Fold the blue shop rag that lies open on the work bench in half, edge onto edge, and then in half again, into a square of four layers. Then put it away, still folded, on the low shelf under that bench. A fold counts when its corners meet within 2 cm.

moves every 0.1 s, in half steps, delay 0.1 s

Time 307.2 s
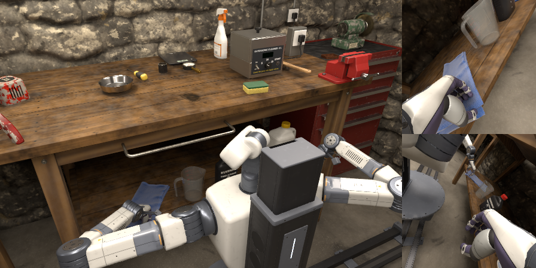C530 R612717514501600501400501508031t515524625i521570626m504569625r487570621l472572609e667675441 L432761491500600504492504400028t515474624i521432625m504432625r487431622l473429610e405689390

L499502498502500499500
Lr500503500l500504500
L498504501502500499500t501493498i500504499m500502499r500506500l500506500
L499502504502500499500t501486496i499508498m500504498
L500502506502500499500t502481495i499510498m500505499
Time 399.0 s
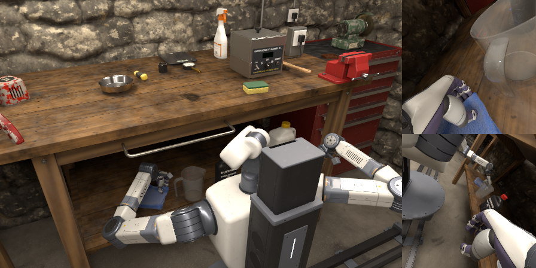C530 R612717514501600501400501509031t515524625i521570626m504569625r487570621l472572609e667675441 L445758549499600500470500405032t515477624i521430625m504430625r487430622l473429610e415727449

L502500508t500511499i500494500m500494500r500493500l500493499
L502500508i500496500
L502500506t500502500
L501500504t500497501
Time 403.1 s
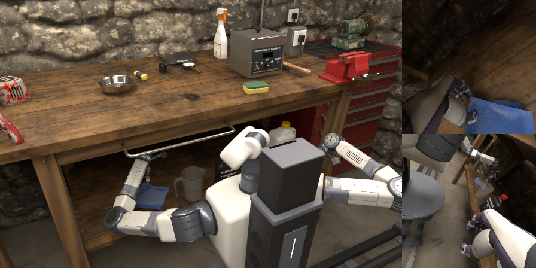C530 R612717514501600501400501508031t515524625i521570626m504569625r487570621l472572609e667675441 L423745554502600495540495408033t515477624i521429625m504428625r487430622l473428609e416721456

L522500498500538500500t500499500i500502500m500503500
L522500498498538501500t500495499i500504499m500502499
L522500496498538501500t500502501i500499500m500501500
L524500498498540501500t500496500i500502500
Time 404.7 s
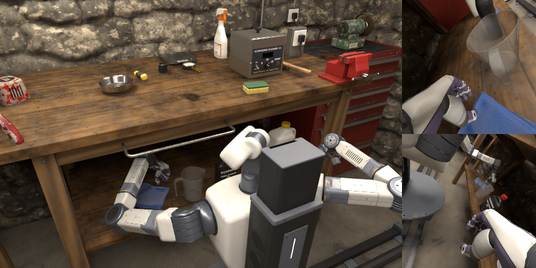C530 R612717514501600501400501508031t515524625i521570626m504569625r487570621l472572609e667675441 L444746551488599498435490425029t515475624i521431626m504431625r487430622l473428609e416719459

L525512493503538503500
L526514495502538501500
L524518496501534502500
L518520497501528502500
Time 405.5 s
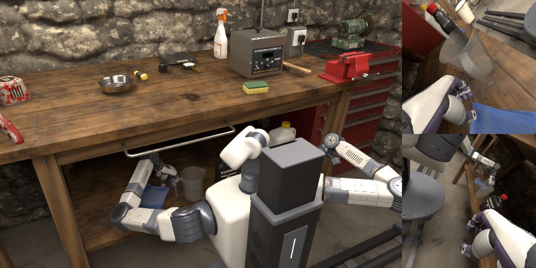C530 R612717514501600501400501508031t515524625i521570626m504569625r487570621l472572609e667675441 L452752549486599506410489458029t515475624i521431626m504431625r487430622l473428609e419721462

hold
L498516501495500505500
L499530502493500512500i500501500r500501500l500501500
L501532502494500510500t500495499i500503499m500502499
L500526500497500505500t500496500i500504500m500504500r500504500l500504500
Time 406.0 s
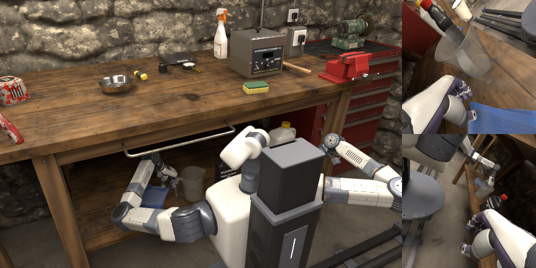C530 R612717514501600501400501509031t515524625i521570626m504569625r487570621l472572609e667675441 L452755549482598503410485459029t515475624i521431626m504431625r487431622l473428609e420721464

L497518497t500495499i500503499m500502499
L495510497502500499500t500498500i500503500m500504500r500505500l500504500
L493504498500500500500t500498500i500504500m500504500r500504500l500504500
L493500498497500503500t500499501r500506500l500505500
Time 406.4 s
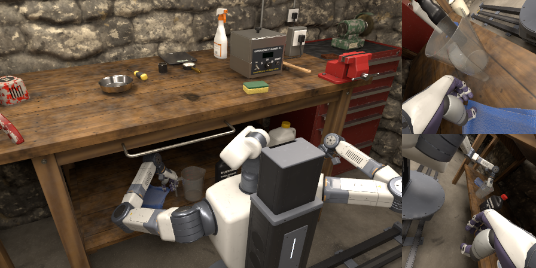C530 R612717514501600501400501508031t515524625i521570626m504569625r487570621l472572609e667675441 L451759549480598502410483459020t515470624i521435625m504434625r487435622l472432609e421723463

L493498498499500502500t500498501i500504500m500504500l500505500
L493498498503500495500t500498500i500504500m500505500r500506500l500505500
L491498496509500481500t500496500i500504500r500506500l500505500
L488496495513500472500t500496500i500504500m500505500r500506500l500505500
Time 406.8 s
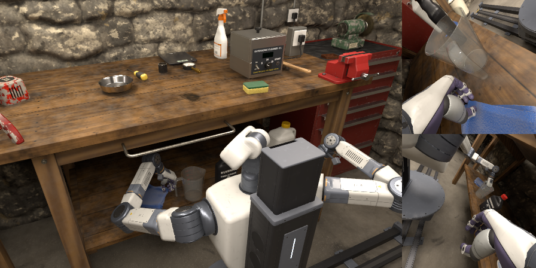C530 R612717514501600501400501509031t515524625i521570626m504569625r487570621l472572609e667675441 L450759548480598502410483459013t515468624i521440625m504440625r487441622l472438609e420722463

L488498495513500472500i500505500m500505500r500506500l500505500
L493498496510500477500t500496500i500505500m500505500r500506500l500505500
L493500498509498479500t500496500i500505500m500505500r500506500l500505500
L493500498507498481500t500496500i500505500m500505500l500505500
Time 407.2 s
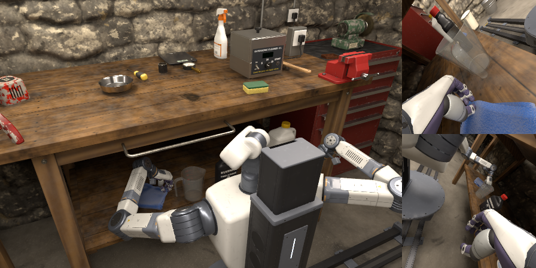C530 R612717514501600501400501509031t515524625i521570626m504569625r487570621l472572609e667675441 L448759548499599511409503459003t515464624i521445626m504446625r487449622l472445609e419726457

L495500497507500486500t500495500i500506499m500505500l500505500
L498498499t500494499i500507498m500506499
L500492500t500492499m500505499
L501484502t501489497i499507498m500504498
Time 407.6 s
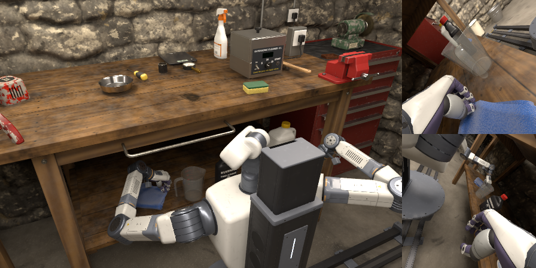C530 R612717514501600501400501509031t515524625i521570626m504569625r487570621l472572609e667675441 L448758547509598515410514459000t515463625i522448626m504449626r487453622l472451609e419728454

L501478504t502481493i498510496m501505496
L499476504t503475490i498512495m501508496e493484506
hold
L498494501t502478491
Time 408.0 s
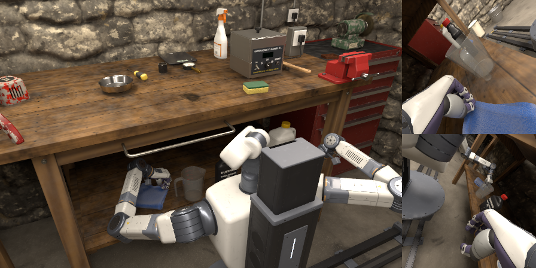C530 R612717514501600501400501509031t515524625i521570626m504569625r487570621l472572609e667675441 L448754548509599515410514459000t515460625i521452625m504449626r487453622l472451609e418727455

hold
hold
hold
L501482512500498500500
L503466526499496502500t502488495i499504498m501502497r500495500l499495501
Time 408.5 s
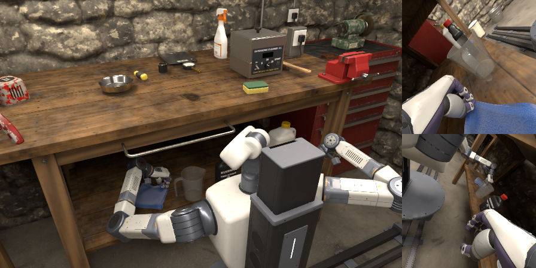C530 R612717514501600501400501508031t515524625i521570626m504569625r487570621l472572609e667675441 L448753548508599515410514459000t515459625i521452625m503449627r487453622l472451609e418726455

L504466547491490506500t501504499i500490501m501491498r500488500l499485501
L504480563486484510500t500516500i501484501m501484499r499479500l500477501
L504490569484478510500t500519501i501482500m501487499r500484500l501484499
L502496568484478510500i499486500m500488500r500489500
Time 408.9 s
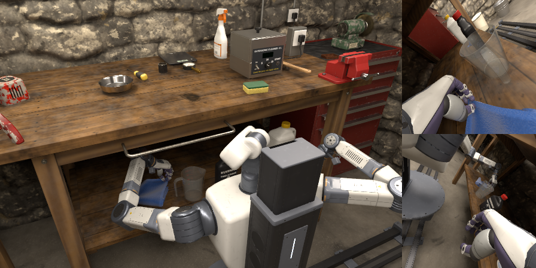C530 R612717514501600501400501508031t515524625i521570626m504569625r487570621l472572609e667675441 L448748558503600509413507450012t515467624i522440626m504438625r487437622l471433610e421721465

L501498560484480510500t500505500i499493500m500495500l501497499
L501500551488482507500i499498500
L500500537491486506500
L501502527493492504500
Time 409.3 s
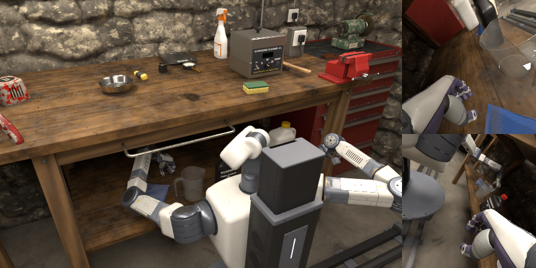C530 R612717514501600501400501508031t515524625i521570626m504569625r487570621l472572609e667675441 L448747570497600498421496438030t515476624i521431626m504431625r487430622l472428609e428714478

L500500515497496503500
hold
L500500500
hold
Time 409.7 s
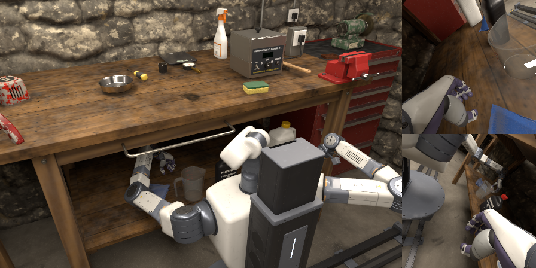C530 R612717514501600501400501508031t515524625i521570626m504569625r487570621l472572609e667675441 L448747572495600495423493436030t515476624i521431626m504431625r487430622l472428609e431711482

hold
hold
L501498496498492501500
L500496494497482503500
L501494489497474503500
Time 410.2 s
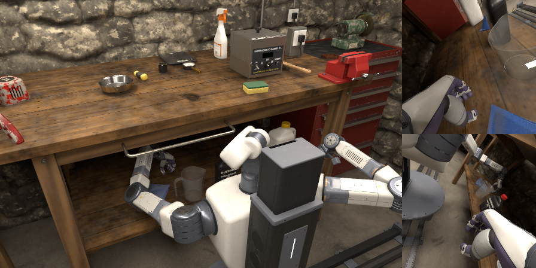C530 R612717514501600501400501508031t515524625i521570626m504569625r487570621l472572609e667675441 L448747572495600494426492434030t515476624i521431626m504431625r487430622l472428609e431711481

L501494487497470503500
L500494485495466503500
L500494485493466506500
L502492485493466504500e484494486
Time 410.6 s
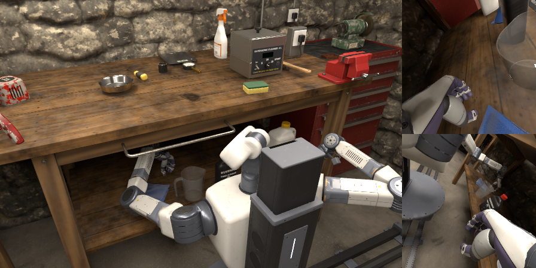C530 R612717514501600501400501509031t515524625i521570626m504569625r487570621l472572609e667675441 L448746569494599490443488419030t515476624i521431626m504431625r487430622l472428609e427713477

L502492485493466504500
L500492485495466503500
L500494485492466502500
L498494486492466502500
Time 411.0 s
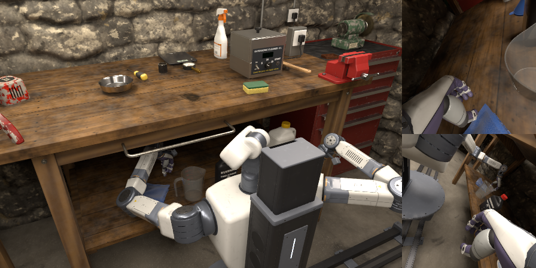C530 R612717514501600501400501509031t515524625i521570626m504569625r487570621l472572609e667675441 L449744566494599484464483408030t515476624i521431626m504431625r487430622l472428609e424712475

L501492487492468502500
L501494487494472502500
L501496489494476502500
L500496492496480501500
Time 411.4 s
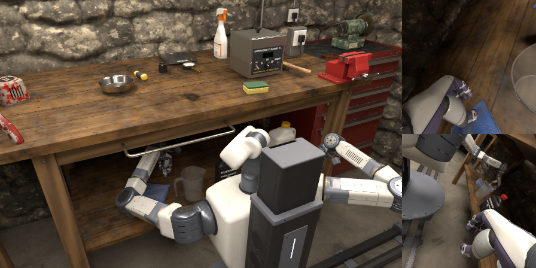C530 R612717514501600501400501508031t515524625i521570626m504569625r487570621l472572609e667675441 L449743563497598478486478404030t515476624i521431626m504431625r487430622l472428609e423711474

L501496496496486501500
L499498498498492501500
hold
hold
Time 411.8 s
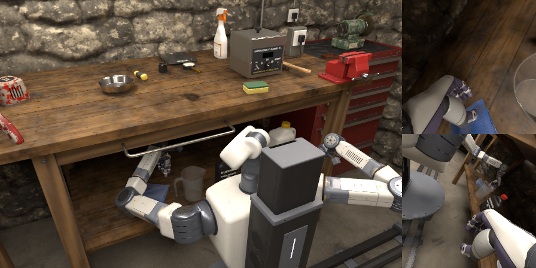C530 R612717514501600501400501508031t515524625i521570626m504569625r487570621l472572609e667675441 L449742562499597476495476403030t515476624i521431626m504431625r487430622l472428609e423711474

L493504475502504499500
L486508448504508499500
L476510424506510498500
L472512410508510498500
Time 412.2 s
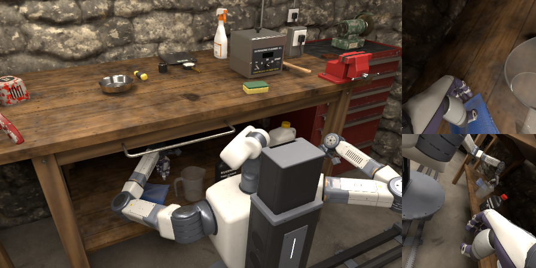C530 R612717514501600501400501508031t515524625i521570626m504569625r487570621l472572609e667675441 L447743555498598478491478403030t515476624i521431626m504431625r487430622l472428609e420713469

L472516402508510498500
L472520404508510498500
L478526419506508498500e465502402
L484532434504504499500
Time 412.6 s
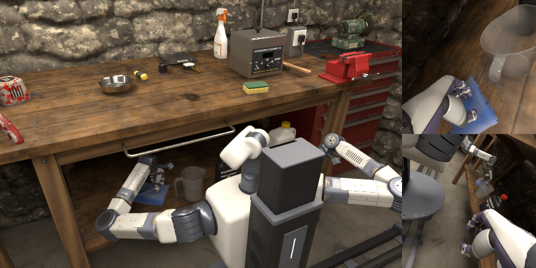C530 R612717514501600501400501509031t515524625i521570626m504569625r487570621l472572609e667675441 L441747535498599484484484402030t515476624i521431626m504431625r487430622l472428609e410717448

L492534455502502499500
L494530470
L497522482
L497514488
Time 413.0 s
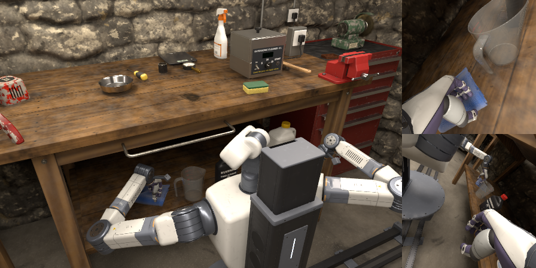C530 R612717514501600501400501509031t515524625i521570626m504569625r487570621l472572609e667675441 L439753527497599486483486402030t515476624i521431626m504431625r487430622l472428609e407717435

L497508488
L496504486
L497504482
L499504482
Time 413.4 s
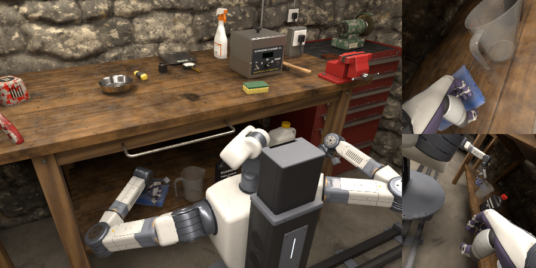C530 R612717514501600501400501509031t515524625i521570626m504569625r487570621l472572609e667675441 L438755524497599486483486402030t515476624i521431626m504431625r487430622l472428609e406717432

L497504480
L495504483
L499502488
hold
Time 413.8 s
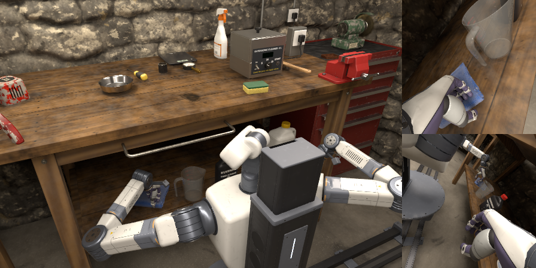C530 R612717514501600501400501508031t515524625i521570626m504569625r487570621l472572609e667675441 L438756520497599486483486403030t515476624i521431626m504431625r487430622l472428609e405716428

L500500500
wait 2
L498500494502500499500
L497502488502498499500
L496502485
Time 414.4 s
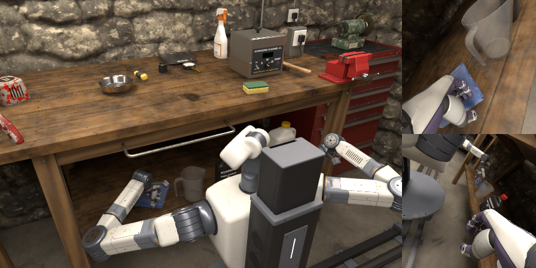C530 R612717514501600501400501509031t515524625i521570626m504569625r487570621l472572609e667675441 L438756520498599486483486402030t515476624i521431626m504431625r487430622l472428609e405716426

L496502486
L497502488
L499502488
hold
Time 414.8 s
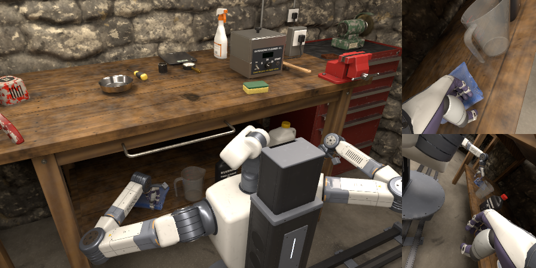C530 R612717514501600501400501508031t515524625i521570626m504569625r487570621l472572609e667675441 L437756517498599487484486402030t515476624i521431626m504431625r487430622l472428609e405715423

hold
hold
hold
L498478501
L498454509
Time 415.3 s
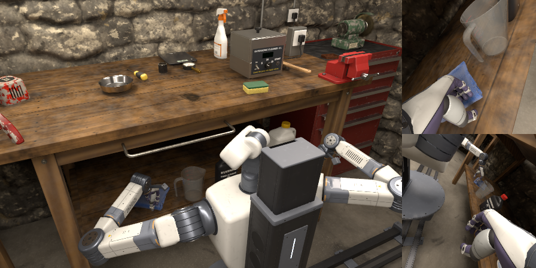C530 R612717514501600501400501509031t515524625i521570626m504569625r487570621l472572609e667675441 L437756516498599487484486402030t515476624i521431626m504431625r487430622l472428609e404715422

L500448539498498501500
L505458571494496500500
L506472592492494500500
L505484598494492502500
